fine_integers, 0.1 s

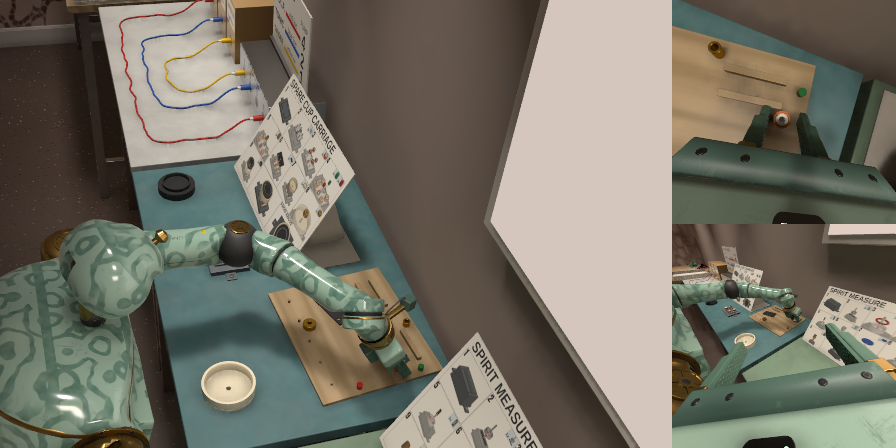R 262 -313 325, 68 70 -22, 73 -63 24, 110. L 697 23 26, 49 3 -87, 7 -100 1, 38. Base. Camera 87 -950 1347, 31 69 -65, 94 -34 8
26162,-31252,32540,-19192,-11129,-17057,11000,69685,2289,2578,-30259,-1060,-7960,3824,0,0,0

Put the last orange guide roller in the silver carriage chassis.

26122,-31246,32550,-19184,-11132,-17066,11000,69666,2291,2609,-30259,-1064,-7981,3824,0,-11,-3
